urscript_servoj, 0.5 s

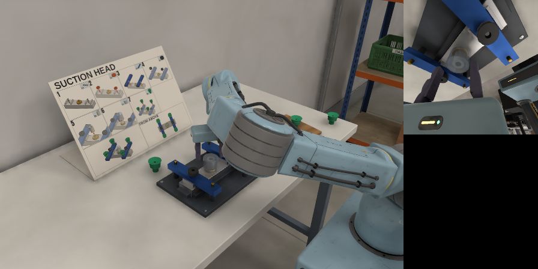R joints -66 66 -88 115 41 93 141, 493 117 952, 1 0 -100, -58 -81 0, 54. Torso joints 519. Base. Camera -38 772 1535, 57 -63 -53, -74 -67 0
servoj([-1.1569, 1.1489, -1.5383, 2.0092, 0.7128, 1.6288, 2.4681])
rq_move(63)
set_torso([0.519])
set_base([0.000, 0.000, 0.0000])

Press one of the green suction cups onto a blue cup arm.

servoj([-0.9704, 0.9502, -1.4847, 2.0726, 0.6235, 1.4464, 2.0277])
set_base([0.000, 0.000, -0.0003])
